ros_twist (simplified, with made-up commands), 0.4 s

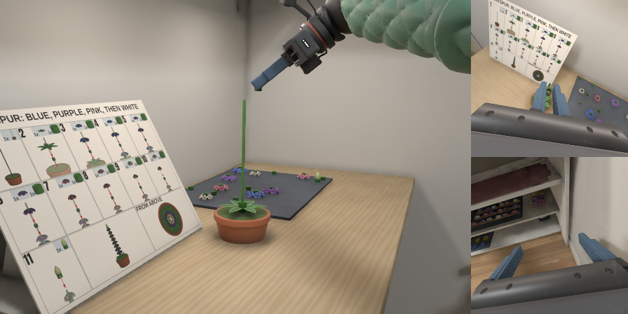R 454 -242 565, 84 0 -54, 0 -100 0, 110. L 861 391 1067, 71 29 -64, 38 -92 0, 13. Base. Camera 493 1173 1082, 46 -87 -18, -88 -47 1

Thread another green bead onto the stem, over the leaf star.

right_twist: {linear: {x: 0.000, y: 0.000, z: 0.000}, angular: {x: 0.00, y: 0.00, z: 0.00}}
right_gripper: {position: 0.110}
left_twist: {linear: {x: 0.055, y: 0.014, z: -0.009}, angular: {x: 0.00, y: 0.00, z: 0.00}}
left_gripper: {position: 0.010}
cmd_vel: {linear: {x: 0.000, y: 0.000}, angular: {z: 0.000}}
